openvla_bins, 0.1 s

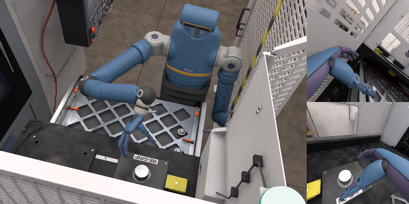R -57 203 1272, 24 92 32, -85 36 -39, 116, tips 15 -27 139, 23 111 142, 6 111 142, -10 112 138. L 309 214 1582, -95 26 -17, -30 -72 62, 116, tips 15 27 139, 23 -111 142, 6 -111 142, -11 -111 137. Camera 1460, 7 -62 -78

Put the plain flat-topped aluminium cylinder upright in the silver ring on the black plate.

127 126 127 128 128 128 255 128 128 128 128 128 128 128 128 128 128 128 128 128 128 128 128 128 128 255 128 128 128 128 128 128 128 128 128 128 128 128
